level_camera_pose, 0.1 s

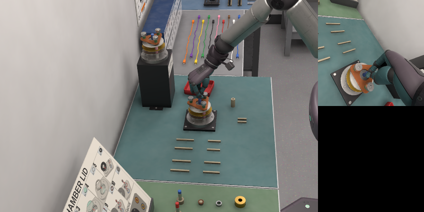R 74 1056 1457, -2 100 0, -94 -2 -35, 0, tips 9 51 120, 19 39 120, 7 45 63, -10 43 56, -21 42 51. Base. Camera 1180, -5 60 80, 100 8 0
R519764614498600500406498465000t500500500i500500500m500500500r500500500l500500500 B500500500

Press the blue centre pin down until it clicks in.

R518763614498600499406498465000t507506498i500498499r500500501
